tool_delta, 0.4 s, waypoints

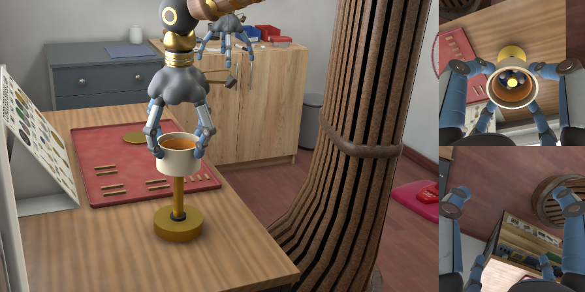R 47 521 2017, 0 100 0, 9 0 -100, 195, tips 0 -110 179, 109 0 179, 0 109 179, -109 0 179. L -71 454 988, 0 100 0, 77 0 -64, 95, tips 0 58 178, 57 1 178, -1 -57 178, -58 1 178. Base. Camera 681, 2 42 91, 100 -4 0

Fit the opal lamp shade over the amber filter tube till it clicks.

R500500500t500500500i500500500m500500500r500500500 L500501501500500500511t500507500i507500500m500493500r493500500 B500500500
